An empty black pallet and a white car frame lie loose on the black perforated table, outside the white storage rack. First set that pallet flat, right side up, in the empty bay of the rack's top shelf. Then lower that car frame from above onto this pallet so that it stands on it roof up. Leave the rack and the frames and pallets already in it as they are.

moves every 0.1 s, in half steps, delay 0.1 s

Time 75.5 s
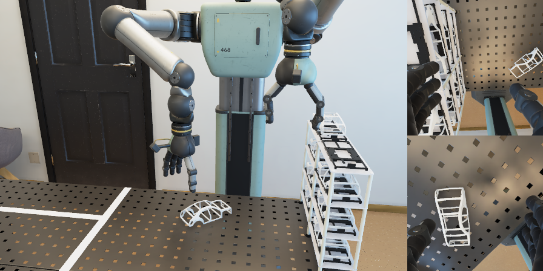C519 R484613486500600499447501585121t500434645i523573647m500574647r477573647e433500528 L552559449501600499406502534089t500554645i523447647m500448647r477448646e600468505

R408478535 L412538544502522500500
R408484535t500494499 L414544544500522500500
R406490535e439504561 L416550546500524502500
R413494532e447512559 L424558544500522502500
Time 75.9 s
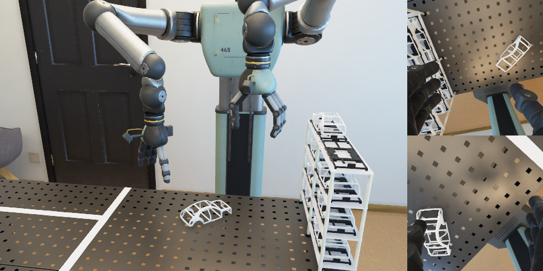C519 R463609493500600499447501585126t500426645i523574647m500574647r477574647e418499542 L533568459501600500413501550089t500554645i523447647m500448647r477448646e588472504

R421498530t500499500 L428562542500522502500
R435502525e468514544 L432568539500522502500
R449504520e474522537 L436572537500522502500
R461504516e483520525 L440580535500524502500
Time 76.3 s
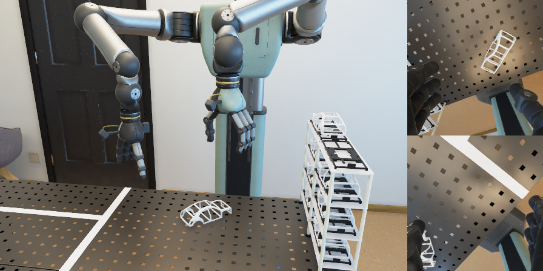C519 R446609499500600499447501585126t500424645i523574647m500574647r477574647e409502554 L516583468501600501423500564089t500554645i523447647m500448647r477448646e575482503

R475504511 L444582535498524500500
R488502505 L452588532498522500500
R498500504 L461594528500522502500e454582502
L473592521500522502500
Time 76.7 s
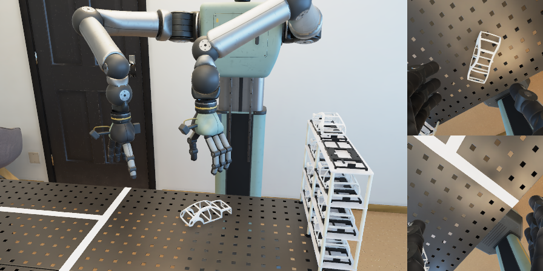C519 R441610501500600499447501585126t500424645i523574647m500574647r477574647e407503556 L504602475501600500436500577089t500554645i523447647m500448647r477448646e563495504

L483590519500520502500
L491576512498514502500e480570503
L500562508498510502500
L508546504
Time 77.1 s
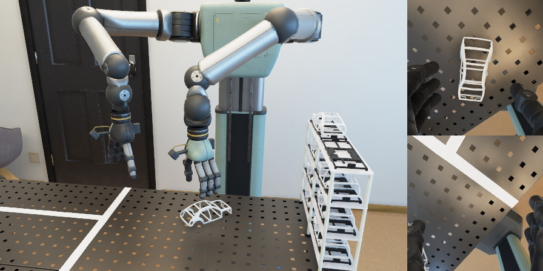C519 R441610501500600499447500585126t500424645i523574647m500574647r477574647e407503556 L500620478500600500446500584089t500554645i523447647m500448647r477448646e559509505

L508528502
L506514502
hold
L502498502
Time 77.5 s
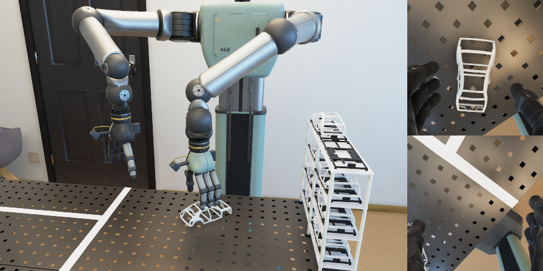C519 R441610501500600499447500585126t500424645i523574647m500574647r477574647e407503556 L501626478500600500447500585089t500554645i523447647m500448647r477448646e559512505

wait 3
R504498500 L504498502
hold
hold
L504496502
R502496502
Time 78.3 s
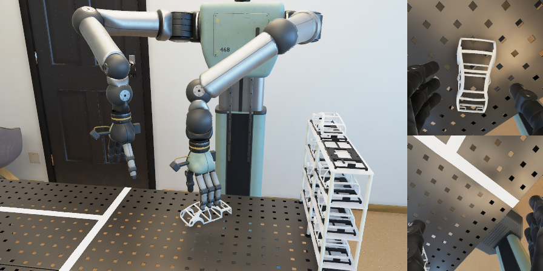C519 R441610500500600499447500585126t500424645i523574647m500574647r477574647e407503556 L501626478500600500447500585089t500554645i523447647m500448647r477448646e559512505

hold
L506506506t500495500i500503500m500504500r500504500
L515516511t500493500i500507500m500505500r500505500
L521526513500502500500t500494500i500505500m500505500r500505500
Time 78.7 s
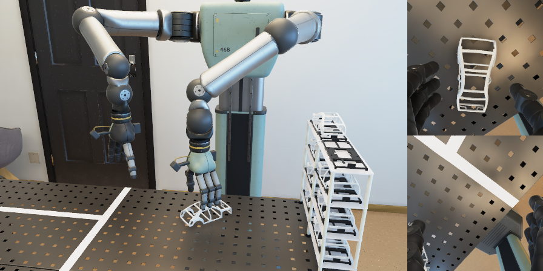C519 R441610501500600499447500585126t500424645i523574647m500574647r477574647e407502556 L502627478500600500447500585086t500553645i523448647m500449646r477449646e561513504

L519534513t500497500i500505500m500505500r500505500
L515538511i500505500m500505500r500505500
L510534506t500499500
L506530504t500498500m500503500r500503500e494538504
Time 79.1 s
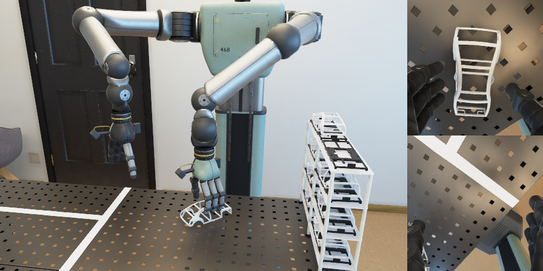C519 R441610500500600499447500585126t500424645i523574647m500574647r477574647e407502556 L505635480500600500448500586077t500549645i523455647m500455646r477455646e561517504

L502524502t500496500e496538506
L504518504t500500501e494528504
L502510502t500496500i500503500m500503500r500503500e490516504
L502506502t500499500i500501500m500501500r500501500e494512504
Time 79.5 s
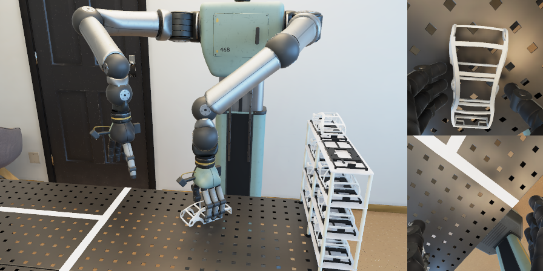C519 R441610500500600499447500585126t500424645i523574647m500574647r477574647e407503556 L506640481500600500448500586073t500547645i523457647m500457646r477457646e561523505

Lt500499500
Lt500499500i500499500m500499500r500499500
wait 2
Lt500490500m500506500
Lt500494501m500503501
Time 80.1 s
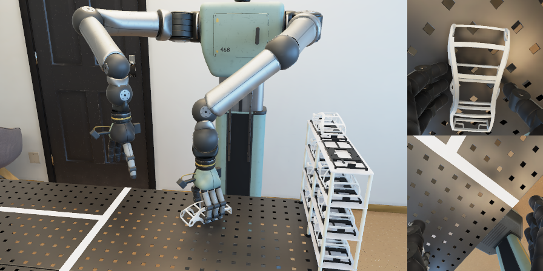C519 R441610500500600499447500585126t500424645i523574647m500574647r477574647e407503556 L505641481500600500448500586069t500544645i523457647m500458646r477457646e562523505

Lt500495502
Lt500495502m500503501
Lt500494501m500503501
L502498502t500493501m500503501
Lt500492500m500503501
Lt500492500m500503501
